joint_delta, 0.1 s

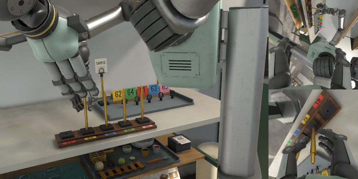R joints 97 34 -111 104 -73 3 164, 501 -171 139, -2 0 -100, 100 -8 -2, 25, tips 0 -20 145, 23 23 147, 0 23 146, -23 22 146. L joints 55 143 -62 129 -40 85 -132, 206 367 450, 11 -88 -47, 24 -44 87, 126, tips 0 76 145, 23 -74 147, 0 -74 147, -23 -74 147. Torso joints 853. Base. Camera -65 843 527, 31 -91 -27, -95 -31 -3

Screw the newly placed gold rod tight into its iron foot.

R506494491506506497377499t500500500i500500500m500500500r500500500 Li500500500m500500500r500500500 B500500500
